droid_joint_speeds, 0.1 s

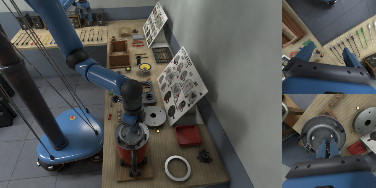R joints 85 22 78 0 -100 -18, 121 -706 206, 0 -1 -100, 92 38 0, 13. L joints 12 18 97 0 -114 -3, 520 309 270, 0 0 -100, -16 99 0, 94. Torso joints 827. Base. Camera -156 -1038 841, 49 51 -70, 72 -69 0

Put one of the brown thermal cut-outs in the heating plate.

[0.00, 0.00, 0.00, 0.00, 0.00, 0.00, 0.70, 0.00, 0.00, 0.00, 0.00, 0.00, 0.00, 0.00, 0.000, 0.000, 0.000, 0.00]
